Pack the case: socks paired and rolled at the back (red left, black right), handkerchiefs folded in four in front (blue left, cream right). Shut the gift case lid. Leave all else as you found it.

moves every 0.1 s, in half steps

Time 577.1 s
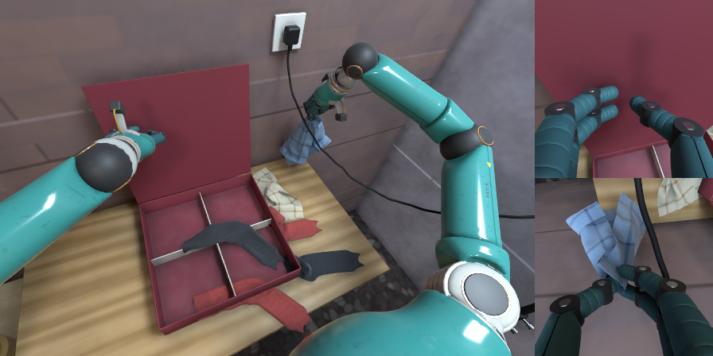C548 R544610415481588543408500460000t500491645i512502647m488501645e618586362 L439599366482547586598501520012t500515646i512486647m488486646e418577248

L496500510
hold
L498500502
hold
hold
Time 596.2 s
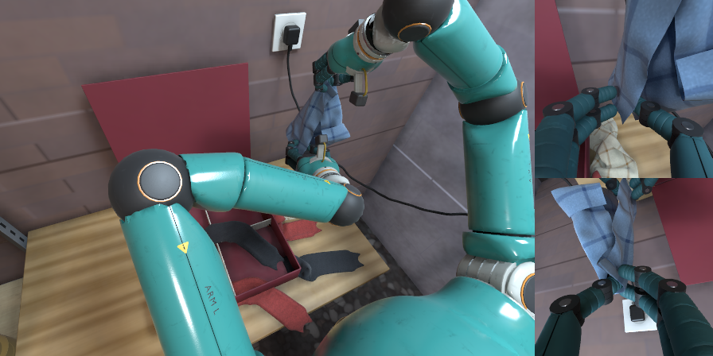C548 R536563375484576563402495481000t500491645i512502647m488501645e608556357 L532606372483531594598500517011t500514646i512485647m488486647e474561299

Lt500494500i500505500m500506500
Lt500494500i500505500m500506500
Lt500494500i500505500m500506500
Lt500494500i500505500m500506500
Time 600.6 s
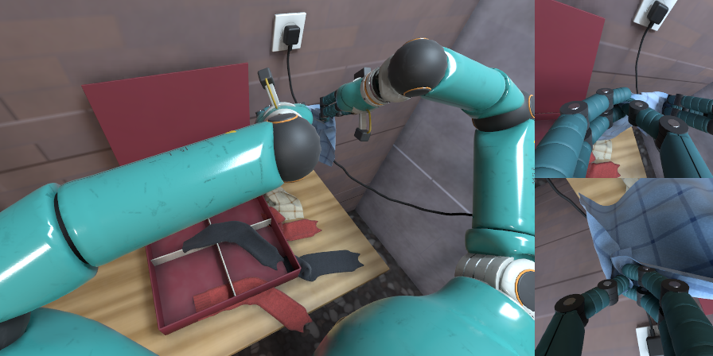C548 R544582376478576561403489479000t500497643i512506649m488503646e623565362 L514571358504543590592463513000t500503646i512500645m488497648e451553262

Rt500494499i500501496m500505498
Rt500477503i500519498m500522501
Rt500473503i500521498m500526501
Rt500478502i500520499m500522501
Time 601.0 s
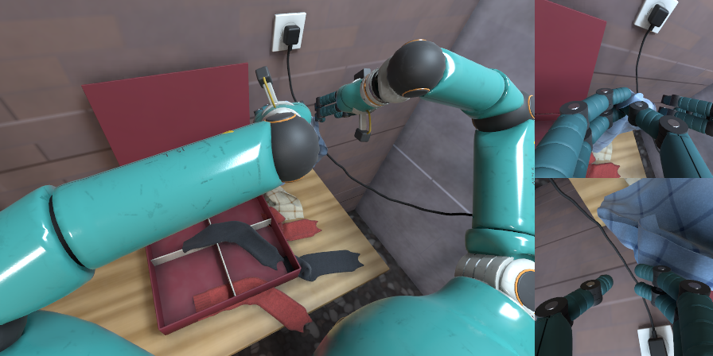C548 R544583377479576561403490479031t500475645i512523646m488523646e623565362 L513571357504542591592462513000t500503646i512499645m488497648e450553261

Rt500491501i500509500m500510500
Rm500502500
R502500498i500499500
R520498494500500498500t500501500i500499500
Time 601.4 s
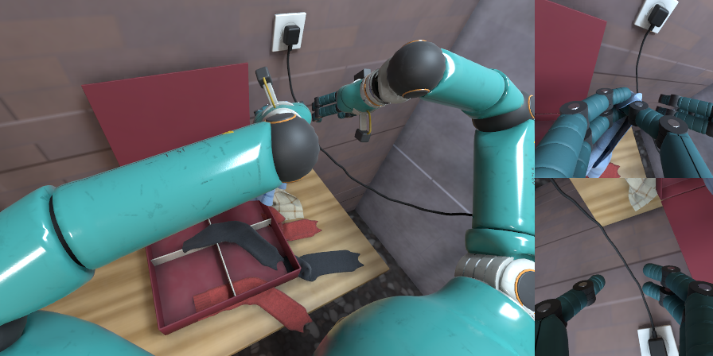C548 R545583377480576561403491479041t500470646i512529646m488528646e623565362 L513571358504542591592462513000t500503646i512499645m488497648e450553261

R542498489502502496500
R552500487502502494500
R550500487500502494500
R548498487500502496500
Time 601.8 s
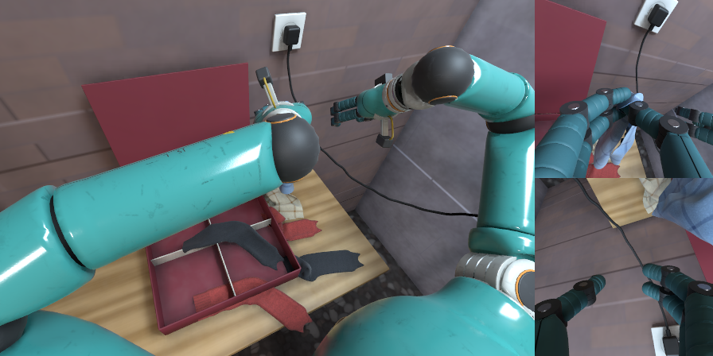C548 R555583374483576562402494480040t500471646i512528646m488528646e630565360 L513571357504542591592462513000t500503646i512499645m488497648e450553261

R544496485500502496500
R530498491500502496500
R512498496
hold
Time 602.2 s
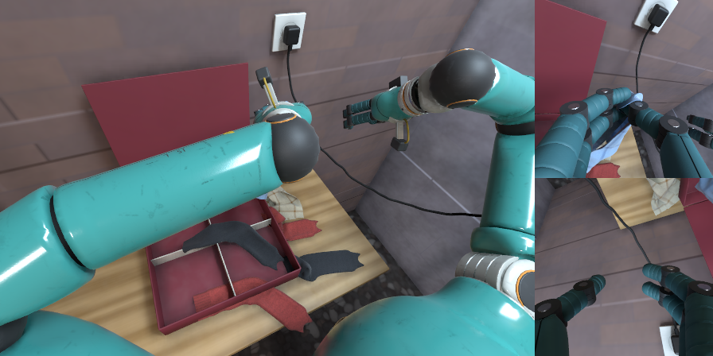C548 R561582372485576563402496481040t500471646i512528646m488528646e635566359 L513571358504542591592462514000t500503646i512499645m488497648e450553261

hold
hold
hold
hold
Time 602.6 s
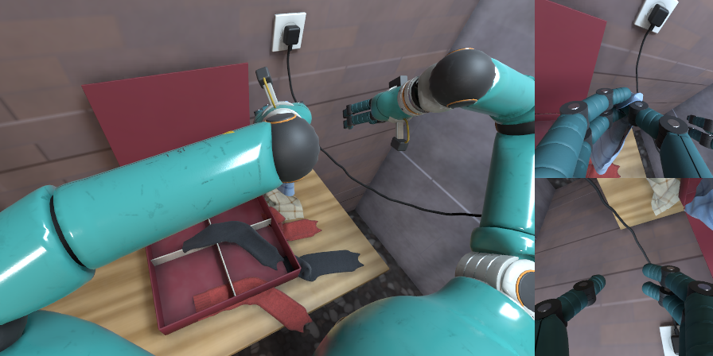C548 R561582372485577563402496482040t500471646i512528646m488528646e635565359 L513571358504542591592462514000t500503646i512499645m488497648e450553261

hold
hold
hold
hold
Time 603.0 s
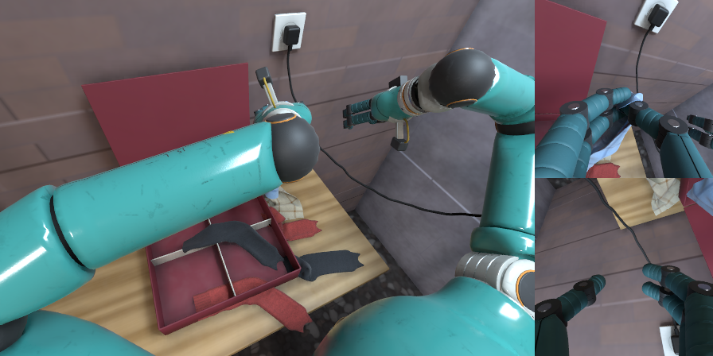C548 R561582372485577563402496482040t500471646i512528646m488528646e635565359 L513571358504542591592462514000t500503646i512499645m488497648e450553261

hold
hold
hold
hold
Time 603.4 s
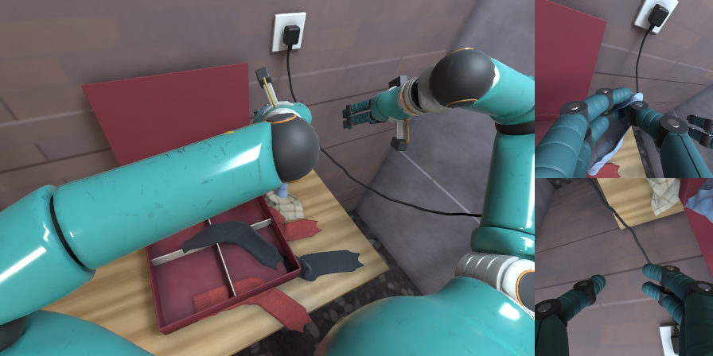C548 R561582372485577563402496482040t500471646i512528646m488528646e635565359 L513571358504542591592462514000t500503646i512499645m488497648e450553261

hold
hold
hold
hold
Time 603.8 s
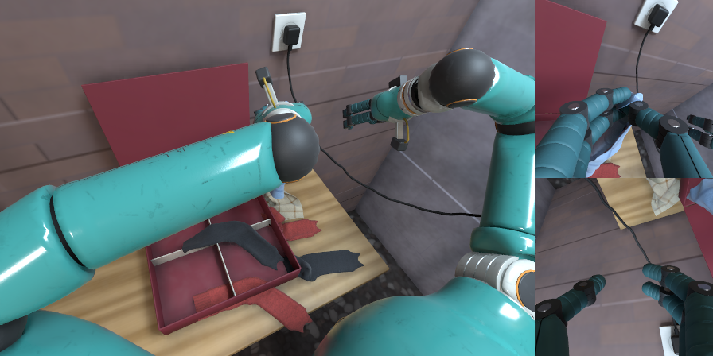C548 R561582372485577563402496482040t500471646i512528646m488528646e635565359 L513571358504542591592462514000t500503646i512499645m488497648e450553261

hold
hold
hold
hold
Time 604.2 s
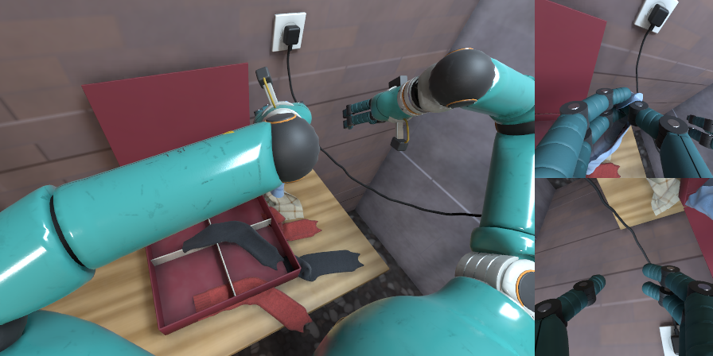C548 R561582372485577563402496482040t500471646i512528646m488528646e635565359 L513571358504542591592462514000t500503646i512499645m488497648e450553261

hold
hold
hold
hold
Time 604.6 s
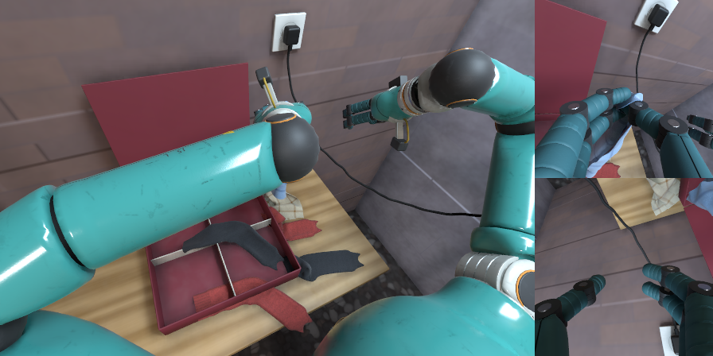C548 R561582372485577563402496482040t500471646i512528646m488528646e635565359 L513571358504542591592462514000t500503646i512499645m488497648e450553261

hold
hold
hold
hold
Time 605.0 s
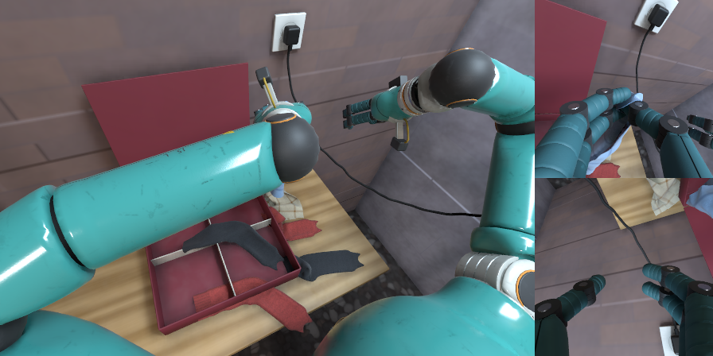C548 R561582372485577563402496482040t500471646i512528646m488528646e635565359 L513571358504542591592462514000t500503646i512499645m488497648e450553261

hold
hold
hold
hold
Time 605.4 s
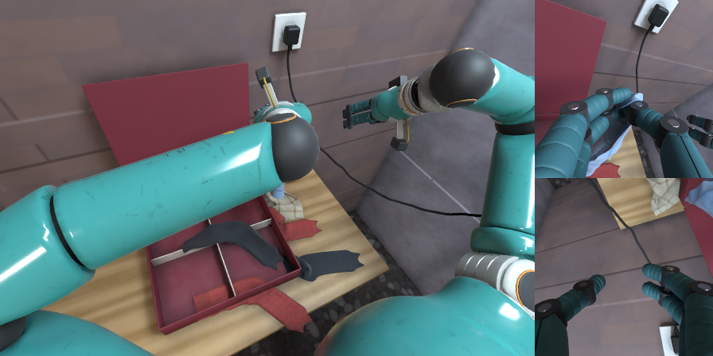C548 R561582372485577563402496482040t500471646i512528646m488528646e635565359 L513571358504542591592462514000t500503646i512499645m488497648e450553261

hold
hold
hold
hold
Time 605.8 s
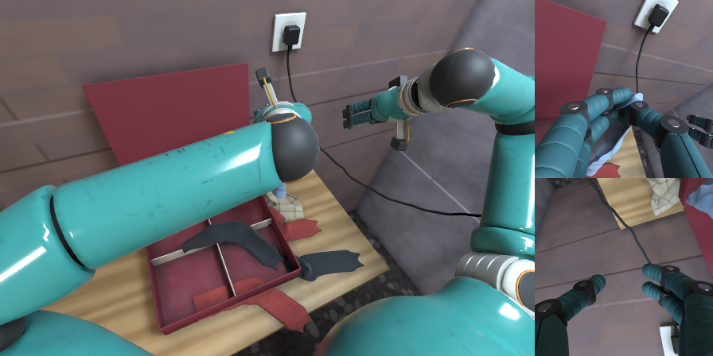C548 R561582372485577563402496482040t500471646i512528646m488528646e635565359 L513571358504542591592462514000t500503646i512499645m488497648e450553261

hold
hold
hold
hold
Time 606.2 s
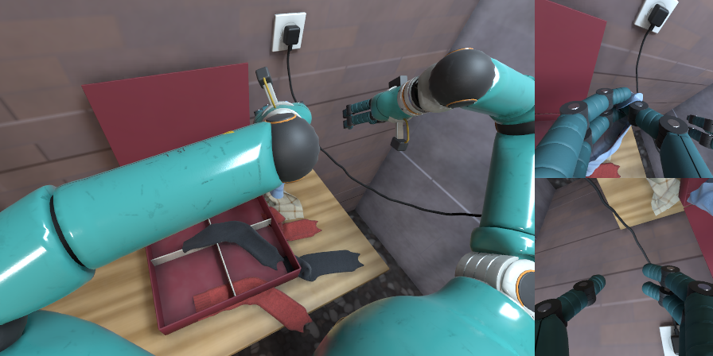C548 R561582372485577563402496482040t500471646i512528646m488528646e635565359 L513571358504542591592462514000t500503646i512499645m488497648e450553261

hold
hold
hold
hold
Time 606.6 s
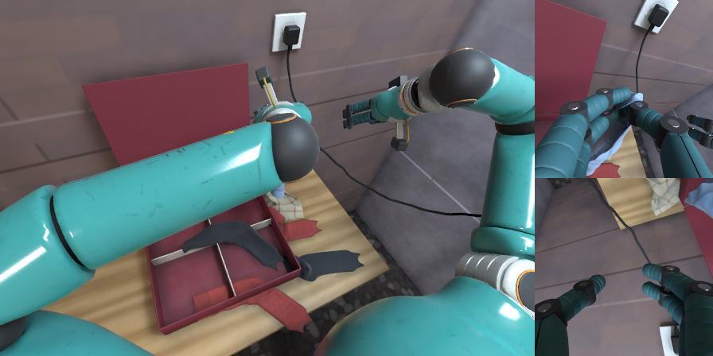C548 R561582372485577563402496482040t500471646i512528646m488528646e635565359 L513571358504542591592462514000t500503646i512499645m488497648e450553261

L464498485500488492500e476524487
L427498468502478484500e455548475
R498500500 L407500460504474482500e447560467
L407500460504472484500e455558465
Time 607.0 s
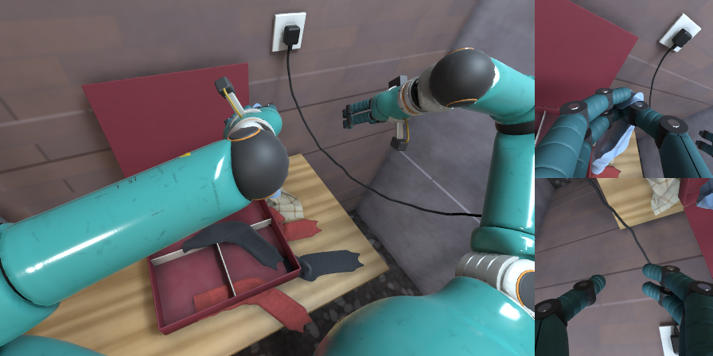C548 R561582372485577563402496481040t500471646i512528646m488528646e635565359 L497570351494540591584453526000t500502646i512499644m488497648e443562257

L411498462502472484500e463552463
L411494464502472482500
L409492466504472482500
L411494466504474482500
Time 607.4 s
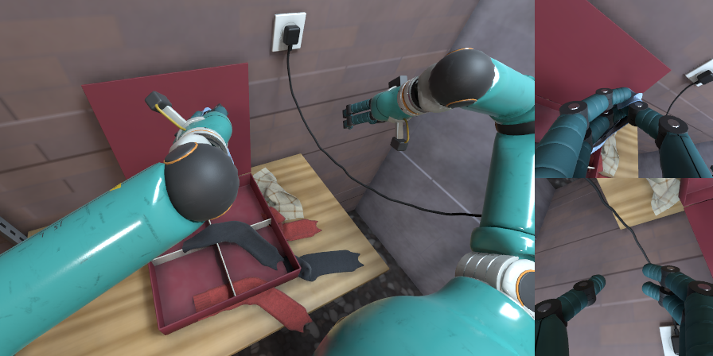C548 R561582372485577563402496481040t500471646i512528646m488528646e635565359 L477569343481539590570441541000t500502646i512499644m488498648e436571246

L409496466502474482500
L407500466502472484500
L411502474502472486500
L416502486502474486500
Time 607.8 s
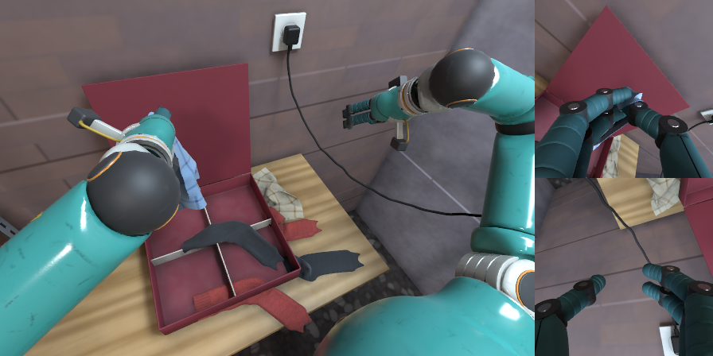C548 R561582372485577563402496481040t500471646i512528646m488528646e635566359 L457569337468541586553433552000t500502645i512500644m488498647e434577235

L414502490502474486500
L410502490502474488500
L410502488502474488500
L414502488502474486500
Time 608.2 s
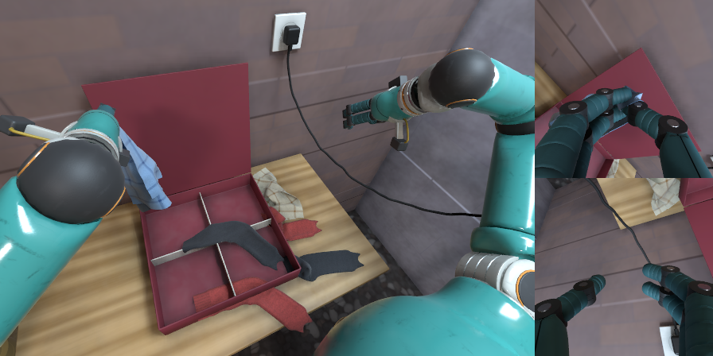C548 R561582372485577563402496482040t500471646i512528646m488528646e635566359 L438570334456543579535428559000t500502645i512500643m488498647e433580230

L414500490502474486500
L414500490502474488500
L416502490502474488500
L416502488504474488500
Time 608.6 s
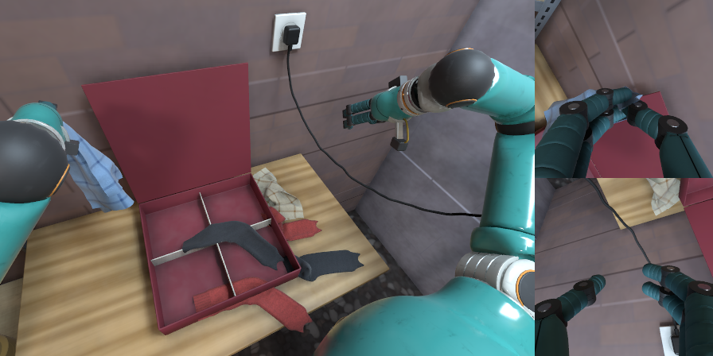C548 R561582372485577563402496482040t500471646i512528646m488528646e635565359 L419570332447547570516424563000t500501645i512500643m488498647e433581229

L412502488504474488500
L412504490502474488500
L424512500500478490500
L436518509498484494500e500494514
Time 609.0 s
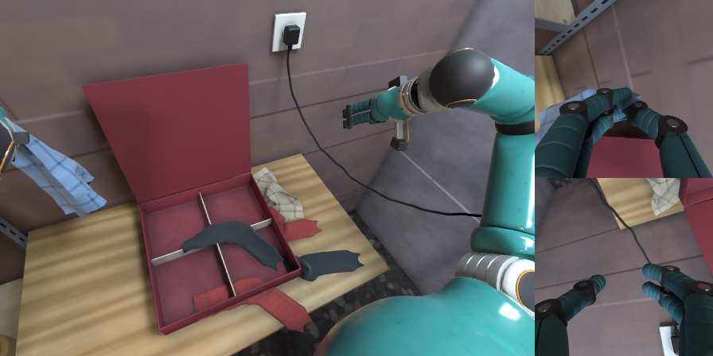C548 R561582372485577563402496482040t500471646i512528646m488528646e635565359 L401572331440551561499423563000t500501645i512500643m488498647e433581231

L442520511498486496500
L442518511500486496500
L442524511498488496500
L442522509498488496500
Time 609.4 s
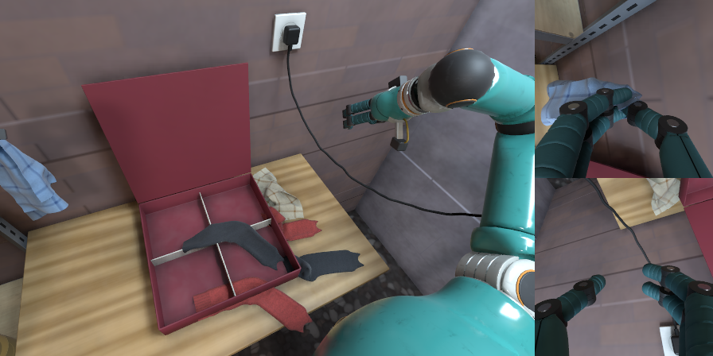C548 R561582372486577563402497482040t500471646i512528646m488528646e635565359 L388577333436554555490424564000t500501645i512500643m488498647e432581235

L442522509500486496500
L446522509500488496500
L468516507500492498500
hold
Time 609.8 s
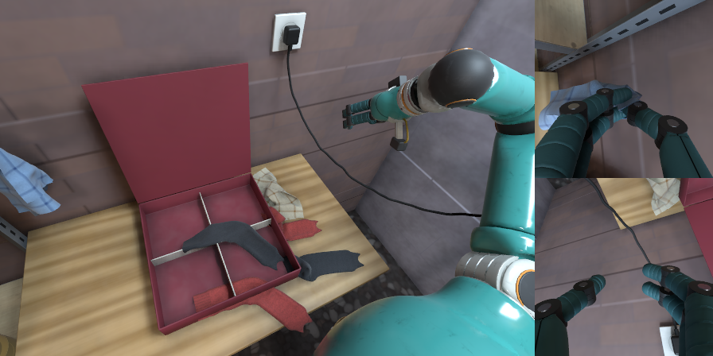C548 R561582372486577563402497482040t500471646i512528646m488528646e635565359 L379581334434556550484424563000t500501645i512500643m488498647e432581239

L500500500
hold
hold
hold
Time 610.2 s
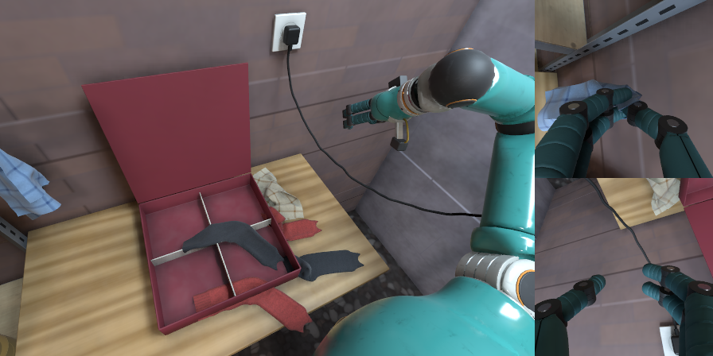C548 R561582372485577563402496482040t500471646i512528646m488528646e635565359 L379581334433555550484424563000t500501645i512500643m488498647e432581239

hold
hold
hold
hold
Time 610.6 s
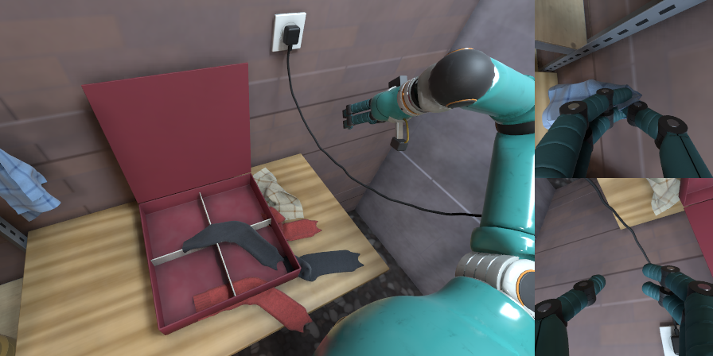C548 R561582372485577563402496482040t500471646i512528646m488528646e635565359 L379581334433555550484424563000t500501645i512500643m488498647e432581239

hold
hold
hold
hold
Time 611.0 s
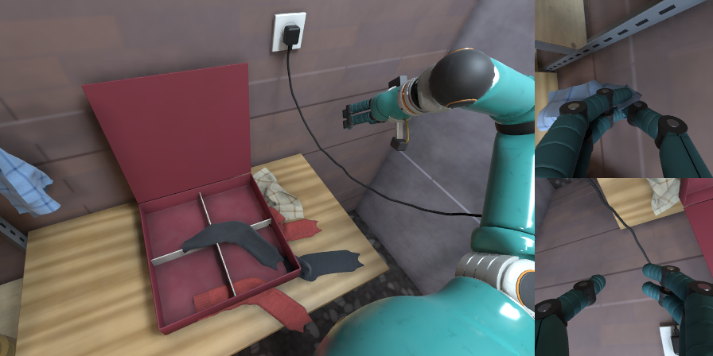C548 R561582372485577563402496482040t500471646i512528646m488528646e635565359 L379581334433555550484424563000t500501645i512500643m488498647e432581239

hold
hold
hold
hold
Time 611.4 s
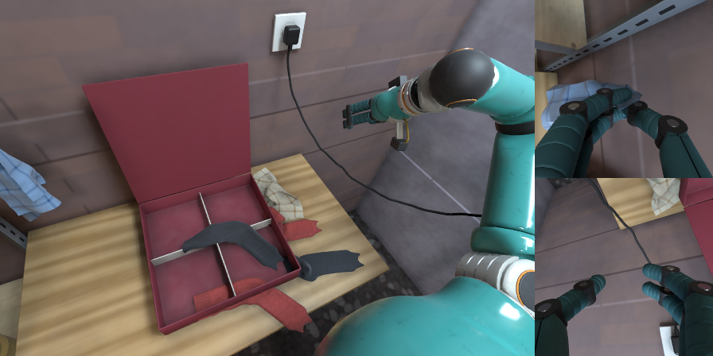C548 R561582372485577563402496482040t500471646i512528646m488528646e635565359 L379581334433555550484424563000t500501645i512500643m488498647e432581239

hold
hold
hold
hold
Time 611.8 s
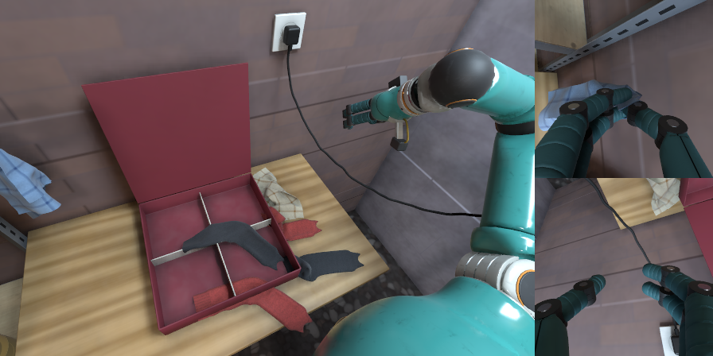C548 R561582372485577563402496482040t500471646i512528646m488528646e635565359 L379581334433555550484424563000t500501645i512500643m488498647e432581239

hold
hold
hold
hold
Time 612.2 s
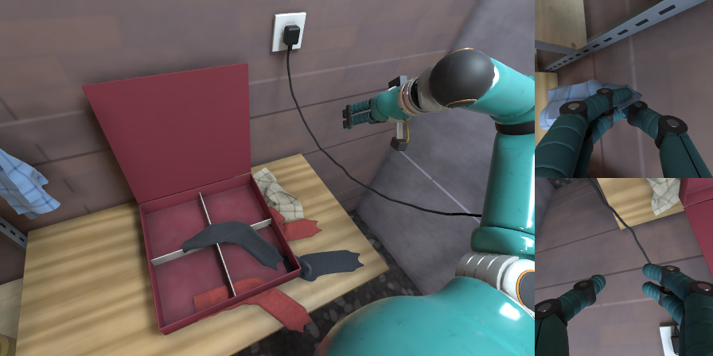C548 R561582372485577563402496482040t500471646i512528646m488528646e635565359 L379581334433555550484424563000t500501645i512500643m488498647e432581239

hold
hold
hold
hold
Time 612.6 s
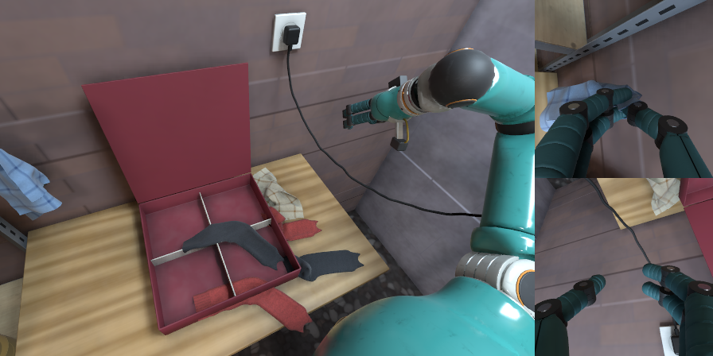C548 R561582372485577563402496482040t500471646i512528646m488528646e635565359 L379581334433555550484424563000t500501645i512500643m488498647e432581239

hold
hold
hold
hold
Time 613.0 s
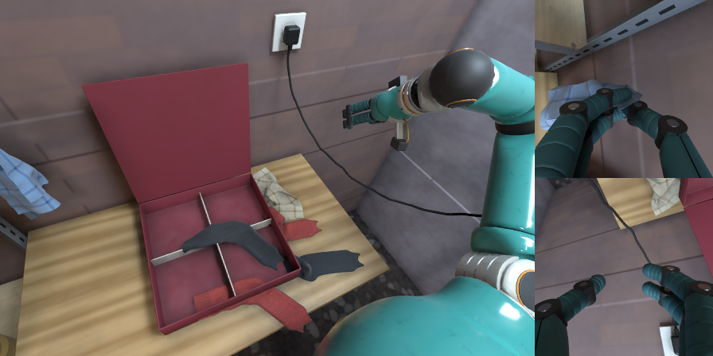C548 R561582372485577563402496482040t500471646i512528646m488528646e635565359 L379581334433555550484424563000t500501645i512500643m488498647e432581239

hold
hold
hold
hold
hold
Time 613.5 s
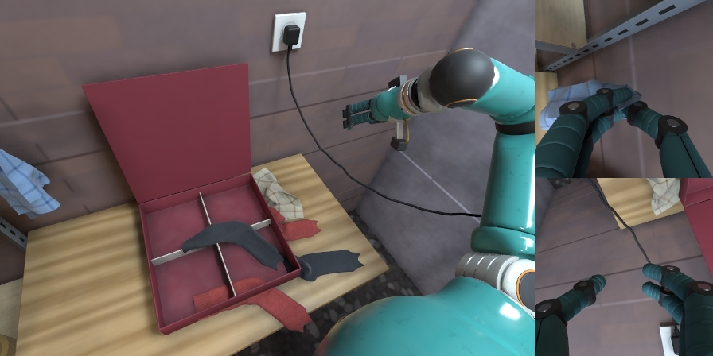C548 R561582372485577563402496482040t500471646i512528646m488528646e635565359 L379581334433555550484424563000t500501645i512500643m488498647e432581239

hold
L498518498498500496500
L498536498496500494500
L498546498496500496500
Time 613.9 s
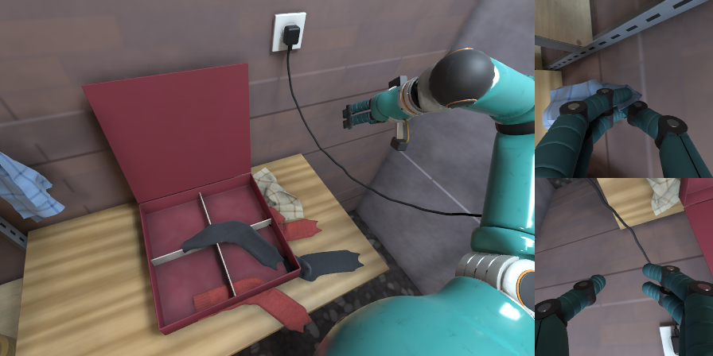C548 R561582372485577563402496482040t500471646i512528646m488528646e635565359 L379586334435558549483426565000t500501645i512500643m488498647e432582239

L498544496496500496500
L498544496496500494500
L498544498496500494500
L504550498496500494500
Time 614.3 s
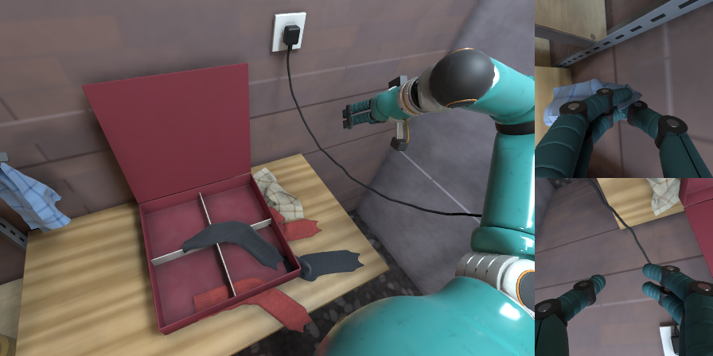C548 R561582372485577563402496482040t500471646i512528646m488528646e635565359 L378596333437562547480428567000t500501645i512500643m488498647e431584237

L510556500496500492500
L512556500496500490500
L512556498496500490500
L510556498496500492500m500526483
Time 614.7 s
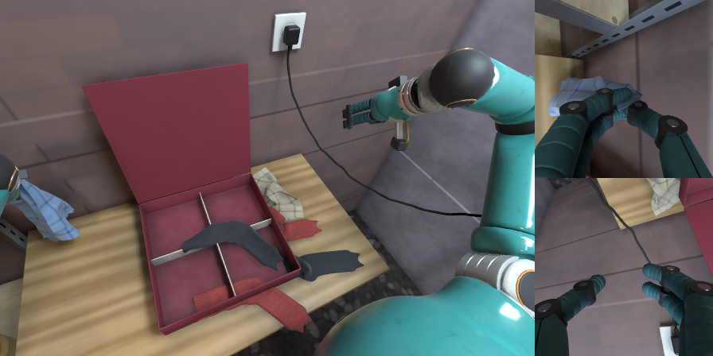C548 R561582372485577563402496482040t500471646i512528646m488528646e635565359 L381608333441567546476432569000t500501645i512500643m488498647e431586235

L512560500496502492500
L512560500494502490500
L512558500496502490500
L512558500496500490500e500500500
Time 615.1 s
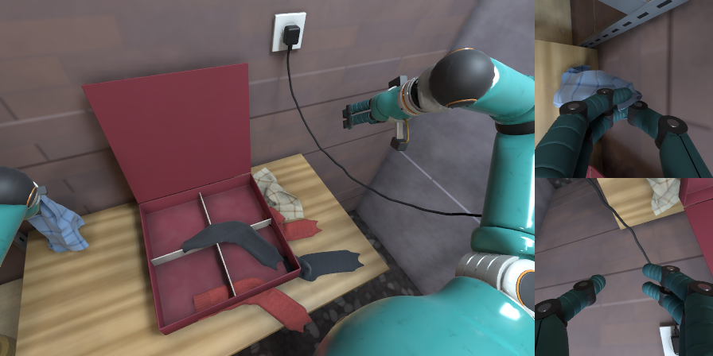C548 R561582372485577563402496482040t500471646i512528646m488528646e635565359 L384621333447572544472435571000t500502645i512500643m488498647e430587234

L512556500496500492500
L516554502494502492500
L522554502494502492500
L526550503494502492500
